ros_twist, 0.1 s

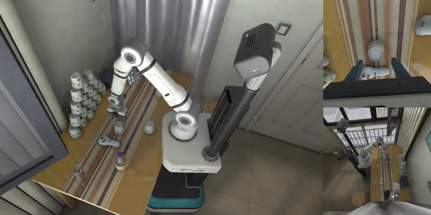R 444 -145 136, 0 0 -100, -95 30 0, 71. Base. Camera 281 649 1297, -8 -61 -79, -100 1 9

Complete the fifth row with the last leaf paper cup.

twist: {linear: {x: 0.000, y: 0.000, z: 0.000}, angular: {x: 0.00, y: 0.00, z: 0.00}}
gripper: {position: 0.072}
cmd_vel: {linear: {x: 0.000, y: 0.000}, angular: {z: 0.00}}
